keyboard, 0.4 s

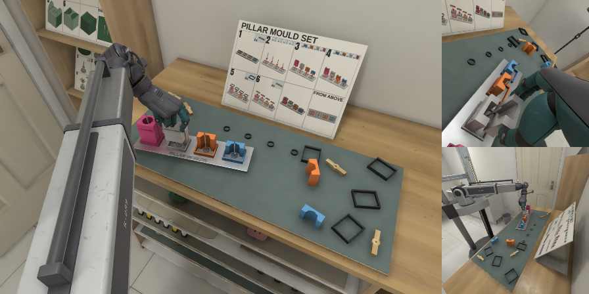R -156 579 621, 0 100 0, 96 0 -28, 51, tips 15 13 122, 23 79 123, 6 79 123, -8 29 64, -17 31 56. Base. Camera 710, -2 74 67, 100 3 0

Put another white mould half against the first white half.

> f16 x15
